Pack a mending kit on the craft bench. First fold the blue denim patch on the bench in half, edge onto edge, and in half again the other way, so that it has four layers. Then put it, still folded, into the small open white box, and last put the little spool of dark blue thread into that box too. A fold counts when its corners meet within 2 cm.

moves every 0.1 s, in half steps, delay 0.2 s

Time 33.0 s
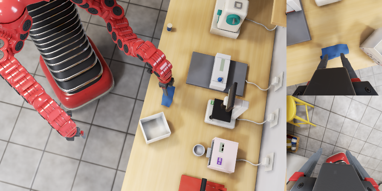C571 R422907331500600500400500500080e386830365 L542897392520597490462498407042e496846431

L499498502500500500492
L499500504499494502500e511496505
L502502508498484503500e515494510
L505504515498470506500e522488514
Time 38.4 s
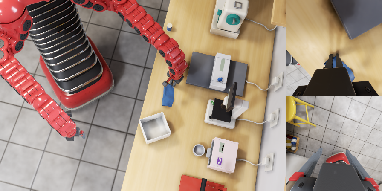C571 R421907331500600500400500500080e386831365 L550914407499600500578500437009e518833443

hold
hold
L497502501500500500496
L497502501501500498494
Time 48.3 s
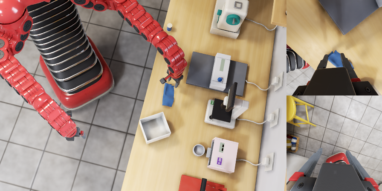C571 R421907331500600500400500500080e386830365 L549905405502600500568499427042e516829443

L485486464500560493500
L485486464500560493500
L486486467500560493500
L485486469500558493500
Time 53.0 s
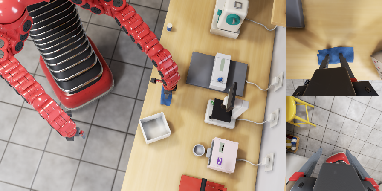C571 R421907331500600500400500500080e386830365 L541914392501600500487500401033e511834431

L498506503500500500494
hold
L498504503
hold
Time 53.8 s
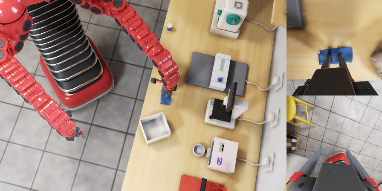C571 R421907331500600500400500500080e386830365 L541914392501600500487500401025e511834431

L498504503499500502494
hold
hold
hold
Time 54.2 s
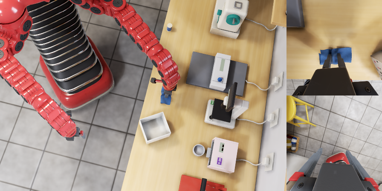C571 R421907331500600500400500500080e386830365 L541914392501600500487500401019e511834431

L497506501502502501496
hold
L497504501
L498504503500500500500
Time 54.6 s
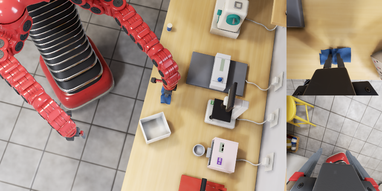C571 R421907331500600500400500500080e386830365 L541914392500600500487500401016e512834432

L498504503500500500495
hold
hold
hold
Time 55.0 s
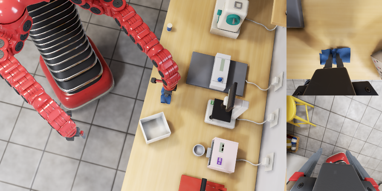C571 R421907331500600500400500500080e386830365 L541914392500600500487500401012e511834431

L499504502500500500494
L499504502500500500494
L498506503
hold
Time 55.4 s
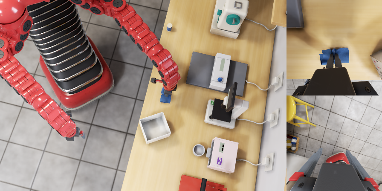C571 R421907331500600500400500500080e386830365 L541914392500600500487500401004e511834431

L498504503
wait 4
L498506503
hold
L498504503
hold
hold
hold
L498506503
hold
L498504503
hold
hold
hold
L498506503
hold
L498504503
hold
hold
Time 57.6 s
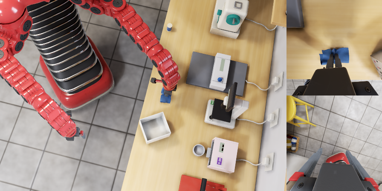C571 R421907331500600500400500500080e386830365 L541914392501600500487500401004e511834431

hold
L498506503
hold
L498504503
hold
hold
hold
L498506503
hold
L498504503
hold
hold
hold
L498506503
hold
L498504503
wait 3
L498506503
hold
L498504503
hold
hold
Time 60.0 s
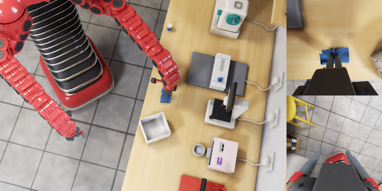C571 R421907331500600500400500500080e386830365 L541914392501600500487500401004e511834431

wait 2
L498486503506504494500
L498466503510510488500
L498434503520518477500e462460471
L499414504525522469500e450458463
Re502506497 L506426506530526465500e442480457
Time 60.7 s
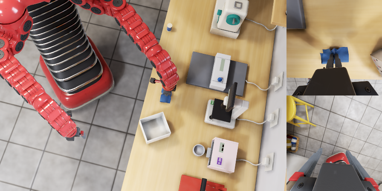C571 R422907331500600500400500500080e386830365 L541911392505600504483504402004e510832430

L514456511531526463500e444490454
Re501516498 L522484514532528461500e443514459
Re501504498 L525488514533528460500e445524467
L524492518533528460500e447534475
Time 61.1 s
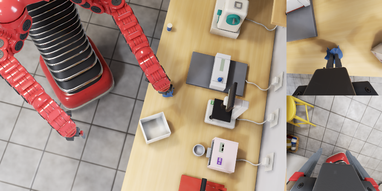C571 R421907331500600500400500500080e386830365 L543900393527595518472526408004e501827425

L523490515533528460500e447524475
L524492518532528461500e453524481
L523496515532528459500e451528480
L523492515531528460500e454524482
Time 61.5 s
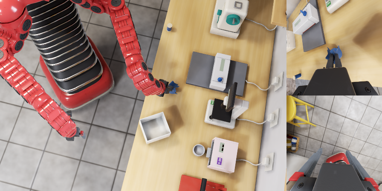C571 R421907330500600500400500500080e386830365 L547899395549583528466547419004e492830420

L525490514532528459500
L523492512531528460500
L517496511528526464500e452518467
L491510496522520474500e451522466
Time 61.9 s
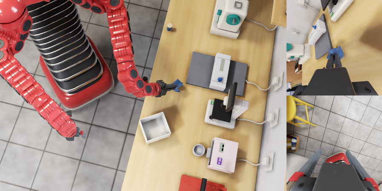C571 R421907331500600500400500500080e386831365 L552898398574559531469572438004e484834418

L464522486513512484500e455532463
L441532474
L438534471501502498500
L440534471507500504500
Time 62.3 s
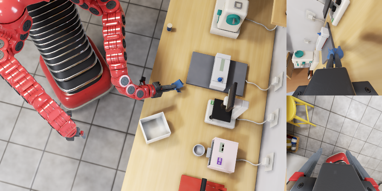C571 R421907331500600500400500500080e386831365 L550901397585543529474583451004e475838413

L445532474515500510500
L456528479522502524500e494524477
L469522489524502537500e511506483
L481514492523504546500
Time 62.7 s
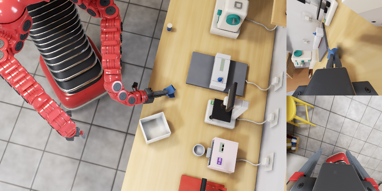C571 R421907331500600500400500500080e386831365 L540907392584545531471585456004e470844409

L484514495519506551500
L487510494504506553500
L491508496490504553500
L496504499478500552500
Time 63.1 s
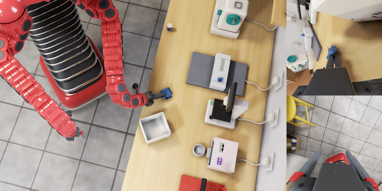C571 R421907331500600500400500500080e386831365 L536910390570561536448579468004e472843406

L496504502473500552500
L494506501472500551500
L496504499474500547500
L496502499478500541500
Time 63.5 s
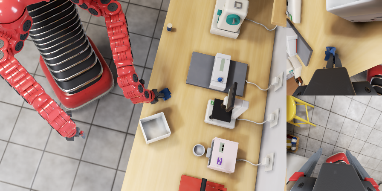C571 R421907331500600500400500500080e386831365 L535912389551581529428558462004e483834412

L497502501483500530500
L497500501489500517500
L498502503495498508500
L498500503
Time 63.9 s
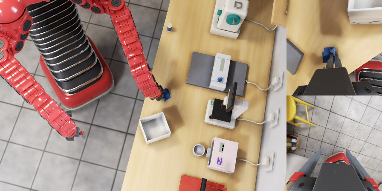C571 R421907331500600500400500500080e386831365 L534912388528595515416532455004e494832421

Le499540502
Le496538502
hold
hold
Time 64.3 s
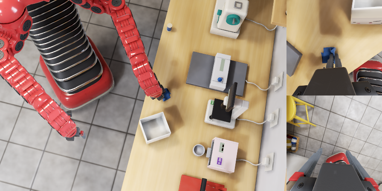C571 R421907331500600500400500500080e386831365 L534912389526595514416530454004e496833422

hold
hold
L502492504503500495500
L504484505507500490500
L507474507510500480500
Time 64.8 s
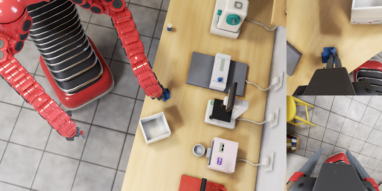C571 R421907331500600500400500500080e386831365 L534912389526596514416530454004e496837423

L507466507512500474500
L506464509515500469500
L505466510517500466500
L502470511520500465500
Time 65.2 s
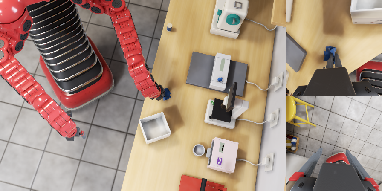C571 R421907331500600500400500500080e386831365 L535910389533593518418537456004e492834421

L498474511517500466500
L497476512519500467500
L498474511517500466500
L496476509517500466500
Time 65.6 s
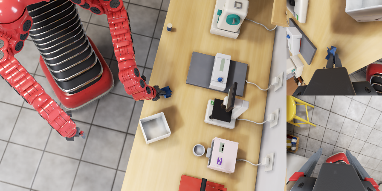C571 R421907331500600500400500500080e386831365 L536905391550582527428557461004e484832416

L496478509516500468500
L496482507514500475500
L497486508511500483500
L497492505507500490500
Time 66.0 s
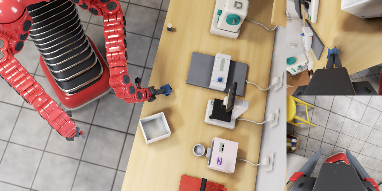C571 R421907331500600500400500500080e386831365 L536901392567566535443576469004e476833410

hold
hold
hold
L501496503
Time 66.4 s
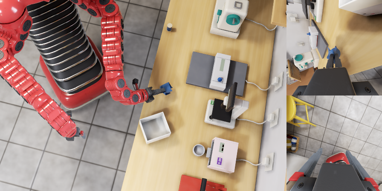C571 R421907331500600500400500500080e386831365 L536899393572558538449581472004e472835408

L501500503
L494514501501500496500
L488532500502500494500
L479546496498500499500
L478546493495500508500
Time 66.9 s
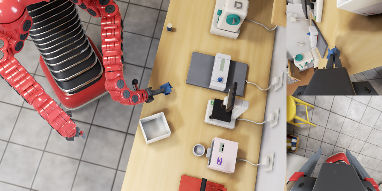C571 R421907331500600500400500500080e386831365 L535901393572557539450582473004e472835407

L480538494488500523500
L486524496483500534500e540482531
L491512499477500542500e558470547
L493510500475500546500e567474558
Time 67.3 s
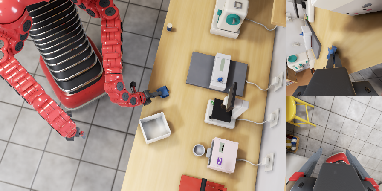C571 R421907331500600500400500500080e386831365 L532909391568563537445578469004e471840407

L493508500474500547500
L494506498475500550500
L496506499475500550500
L497504501475500550500
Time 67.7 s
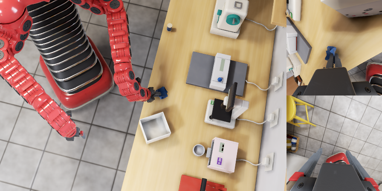C571 R421907331500600500400500500080e386831365 L530911391549583526427556460004e481835416

L499502502473500549500
L501502503473500549500e575522549
L499502502473500549500e580510545
L499500502473500549500e583498542
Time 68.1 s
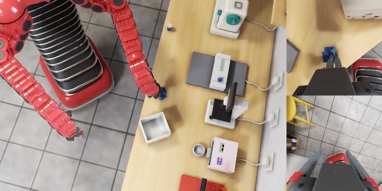C571 R421907331500600500400500500080e386831365 L530911390522597512415525453004e494836426

L498500503474500547500e576490537
L499498502476500544500e576492530
L499498502482500536500e558498521
Re505502496 L498496499485500526505e539502509
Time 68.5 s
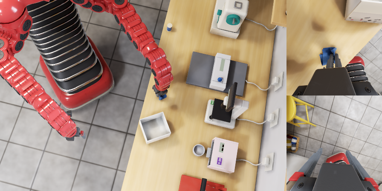C571 R421907331500600500400500500080e386830365 L530912391493600497413493452004e507837434

L496496499496500507500
L494494498506500487511
L493498500513500473500
Re501502496 L493496500517500466510e449472469
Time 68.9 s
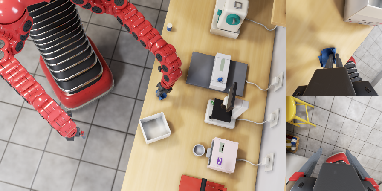C571 R422907330500600500400500500080e386831365 L530912390481598490414478453015e515836437

Re501502496 L493496500517500466500e444488468
Re504500498 L492496497516500468500e447502468
L494496498511500479500e463506476
Re504500498
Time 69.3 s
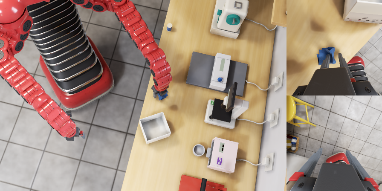C571 R421907331500600500400500500080e386831365 L529912390497600499412497452028e507831433

hold
hold
hold
hold
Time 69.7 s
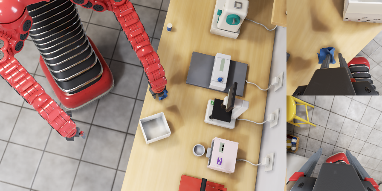C571 R421907330500600500400500500080e386831365 L528912389507600504413508452028e502830430

Re503500495 Le500512500
hold
hold
L501500503499500502492
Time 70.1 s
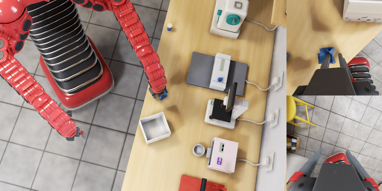C571 R421907331500600500400500500080e386830365 L528912390507600504413508452028e502831430

L501504506497500505481
L504504505
L504502505497500505500
hold
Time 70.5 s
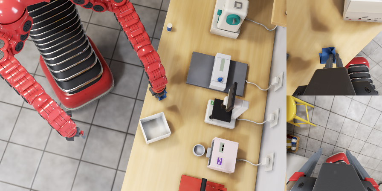C571 R421907331500600500400500500080e386830365 L529912390505600503412506452008e503832431

L501498503
hold
L501496503498500499495
hold
hold
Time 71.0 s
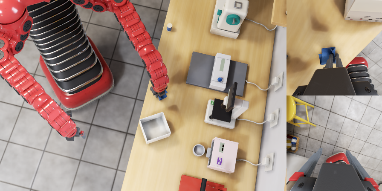C571 R421907331500600500400500500080e386830365 L529913390503600502412504452008e504833432

hold
L499496502499500502500
L501482503498500503500
L504464505497500508500
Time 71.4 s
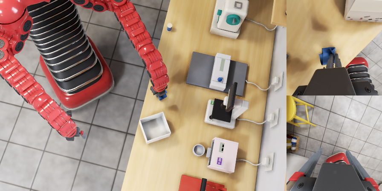C571 R421907331500600500400500500080e386830365 L529912390504600501412504452004e504833433

Re505500496 L508454505493500515500e528484511
L509454508489500524500e544480517
L507462507486500529500
Re506506499 L507466507485500531500e550482518
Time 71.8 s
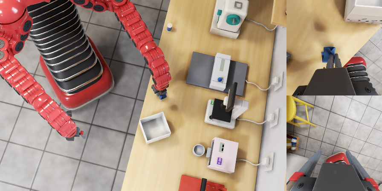C571 R421907331500600500400500500080e386831365 L530909390501600500412501452004e506832434

L504472505486500525500e540488512
L505478503489500517500
L499486502493500510500
L499494502
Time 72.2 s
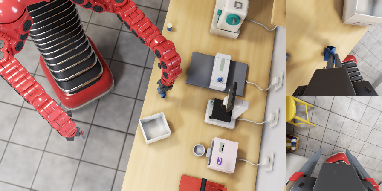C571 R421907331500600500400500500080e386831365 L532903391484598492414482453004e515829438

hold
hold
hold
hold
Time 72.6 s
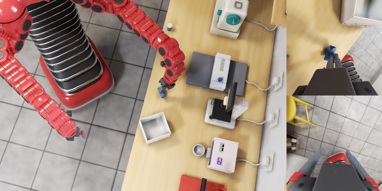C571 R421907331500600500400500500080e386831365 L532901391478597488415475453004e517829439

L507506512
Re503500499 L514512519500502500500e510492499
L524514522503502495500
L526508519509500487500
Re505500496 L522506514515500474500e476484482
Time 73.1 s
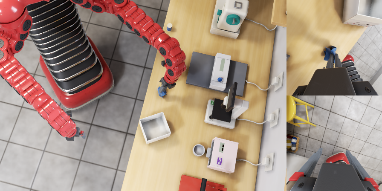C571 R421907331500600500400500500080e386830365 L534902393478597488415475454004e517830440

Re506500494 L516506513517500466500e461498479
Re507500497 L514510511520500463500e452512478
L514510511520500463500e453516477
L514518511516500468500e460522477
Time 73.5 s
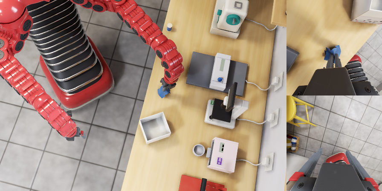C571 R422907331500600500400500500080e386830365 L538904395490599495413489453004e515826438

L513520509511500479500
Re505498496 L512528508502500494500e499528494
Re501512498 L507532507495500508500
L504530505490500515500
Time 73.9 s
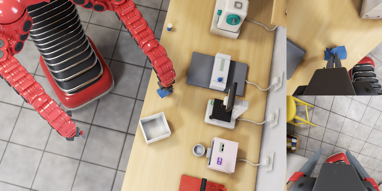C571 R421907331500600500400500500080e386829365 L540908397510599506413511453004e508829435

L501522503490500515500
L499512502493500510500e518510505
hold
L498500503
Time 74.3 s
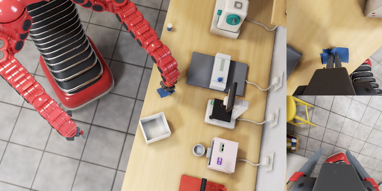C571 R421907331500600500400500500080e386831365 L541913397502600501412502452004e511834436

hold
hold
L497500501500500500510
L497502501500500500503
L499504502500500500503
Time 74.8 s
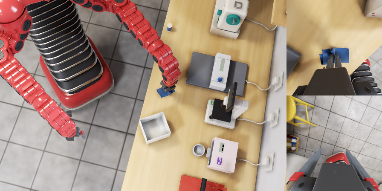C571 R421907331500600500400500500080e386831365 L542913398501600500412501453004e512834437

L499502502500500500495
L499502502500500500508
L497504501
L497504501500500500510
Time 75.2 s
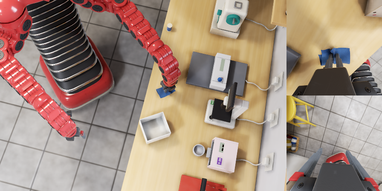C571 R421907331500600500400500500080e386831365 L542914398500600501412501452010e512834437

hold
hold
hold
L497504501500500500506
hold
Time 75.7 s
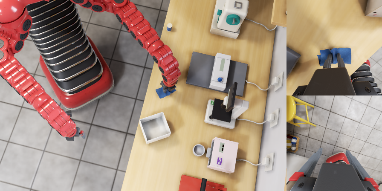C571 R421907331500600500400500500080e386831365 L542914398500600501412501452018e512835436

hold
hold
L497504501500500500507
hold
hold
